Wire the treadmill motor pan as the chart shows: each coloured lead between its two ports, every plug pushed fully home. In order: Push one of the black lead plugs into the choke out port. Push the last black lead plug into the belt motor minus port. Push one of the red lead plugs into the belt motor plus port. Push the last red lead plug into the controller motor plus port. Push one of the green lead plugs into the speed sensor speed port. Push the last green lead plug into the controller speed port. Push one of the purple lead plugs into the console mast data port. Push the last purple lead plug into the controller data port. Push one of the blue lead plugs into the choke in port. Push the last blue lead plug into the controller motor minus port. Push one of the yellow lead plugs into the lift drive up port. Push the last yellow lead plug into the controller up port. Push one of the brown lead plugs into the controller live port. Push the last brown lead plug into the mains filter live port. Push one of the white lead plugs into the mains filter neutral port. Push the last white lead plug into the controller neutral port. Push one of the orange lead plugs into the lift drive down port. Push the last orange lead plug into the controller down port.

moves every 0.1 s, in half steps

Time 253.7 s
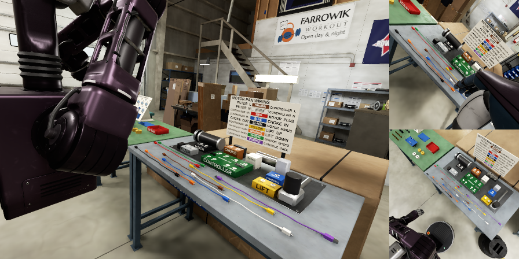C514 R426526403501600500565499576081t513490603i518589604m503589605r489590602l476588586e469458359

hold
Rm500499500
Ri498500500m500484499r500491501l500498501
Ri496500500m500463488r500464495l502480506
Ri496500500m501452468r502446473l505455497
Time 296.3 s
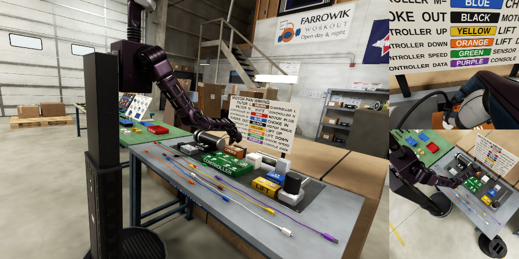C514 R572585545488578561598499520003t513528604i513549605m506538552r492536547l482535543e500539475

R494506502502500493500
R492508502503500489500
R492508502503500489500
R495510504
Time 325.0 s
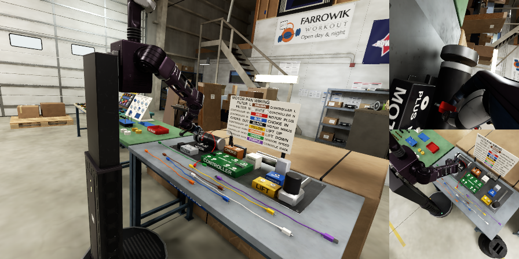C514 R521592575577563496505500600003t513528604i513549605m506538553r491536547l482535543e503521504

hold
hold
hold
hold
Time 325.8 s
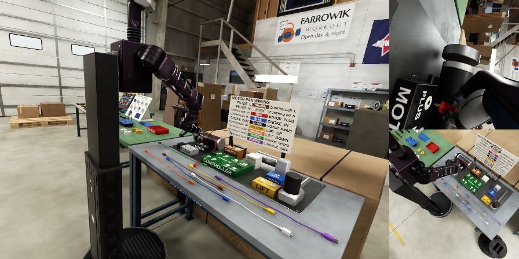C514 R521594575577563497505498600003t513528604i513549605m506538553r491536547l482535543e502522503

R499512496
R499514496
R497512499
R498510501
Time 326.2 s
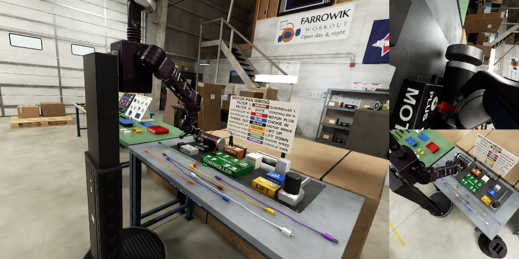C514 R522597574578563498505497600003t513528604i513549605m506538553r491536547l482535543e501524503

R499508503
R498508501
hold
R497504499t502510497i502490497
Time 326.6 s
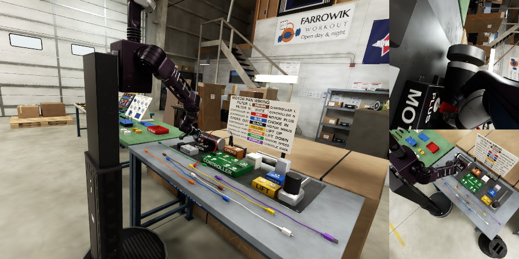C514 R522598574578563498505497600003t512528604i513549605m506538553r491536547l482535543e499525503

Rt502512496i502488496
Rt502514495i502486495
Rt503515495i503484494
R497504499t503521491i504479490
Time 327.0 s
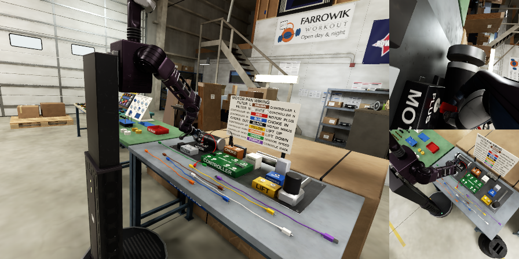C514 R522598575578563498505497600002t512529604i514549605m506538553r491536547l482535543e499525503

R497508499t504521491i504478490
R497512497i503477489
R497514497
R496516495
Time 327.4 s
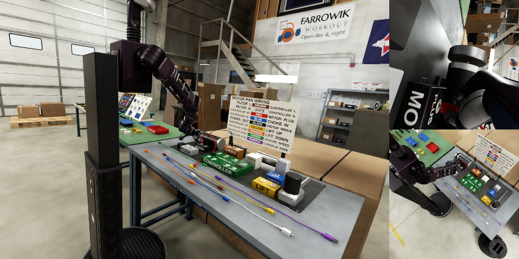C514 R521599575578563498505496600001t511530603i514549605m506538553r491536547l482535543e498526504

R497516497499500503500
R499518496
R501518496
R500516494
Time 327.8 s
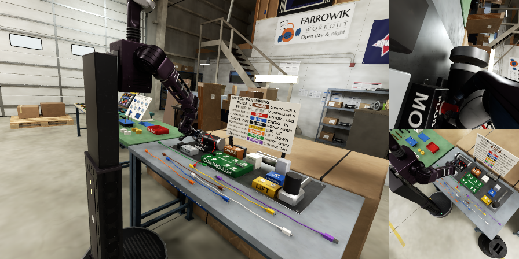C514 R521600575578563498505496600001t510530603i514550605m506538553r491536547l482535543e497527504

Rt507520492
hold
hold
R503510495494500502500t504510497i502488496
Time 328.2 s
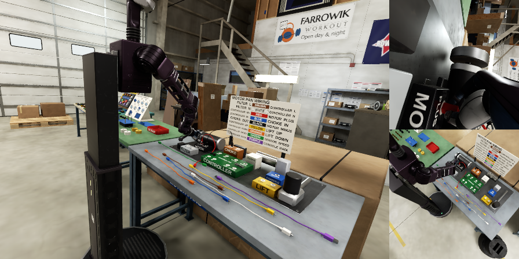C514 R521600575578563499505496600001t510530603i514550605m506538553r491536547l482535543e497527504

R499506496492500502500t499500500i500499500
R489498497t500498500i500502500
R475484500t500496500i500503500
R458454500499500504500t502492500i500506499m500500502r500500501l500500501e525474500
